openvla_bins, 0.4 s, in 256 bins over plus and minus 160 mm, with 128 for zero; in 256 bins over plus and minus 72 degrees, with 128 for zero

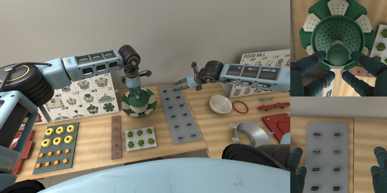R 248 -67 663, -8 14 99, 98 -16 10, 112, tips 18 -66 131, 19 65 131, -19 65 132, -19 -65 131. L -58 -26 605, 1 55 83, 28 80 -53, 39, tips 19 27 130, 19 -28 131, -19 -13 127, -19 13 127. Base. Head -9 57. Camera 697, 0 -54 -84

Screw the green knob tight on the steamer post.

128 128 128 128 128 128 255 128 128 128 128 128 128 128 128 128 128 128 128 128 128 128 128 128 128 160 128 130 129 128 125 129 128 119 129 128 137 129 128 128 128 128 128
